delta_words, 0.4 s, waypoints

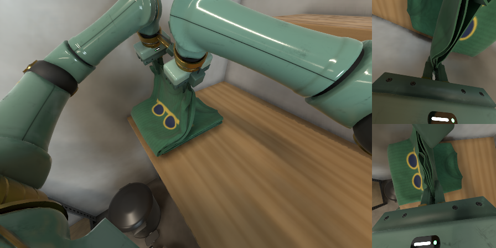R -5 192 366, -10 83 55, 79 -27 55, 6. L -105 192 509, 0 89 45, -78 28 -56, 8. Base. Head 28 44. Camera 422, 0 69 72, 100 0 0

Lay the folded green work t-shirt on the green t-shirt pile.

R right 84 down 102 away 59 tipnear 6 tipleft 8 close 1 L right 86 down 100 away 59 tipnear 5 tipleft 8 close 2 B500500500 E500500
